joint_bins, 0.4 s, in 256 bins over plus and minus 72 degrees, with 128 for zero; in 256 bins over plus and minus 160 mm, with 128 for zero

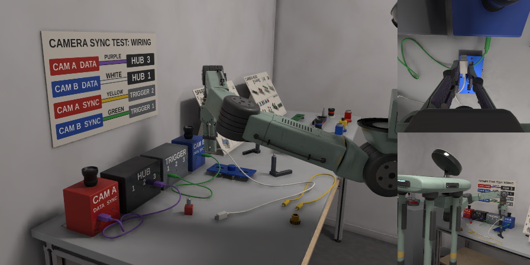R joints -20 106 83 79 -104 -100 -61, 762 -203 966, 0 1 -100, 0 -100 -1, 16. Torso joints 618. Base. Camera 251 922 1330, 43 -87 -25, -89 -45 0

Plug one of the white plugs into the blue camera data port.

132 123 134 122 133 133 133 17 128 128 128 128
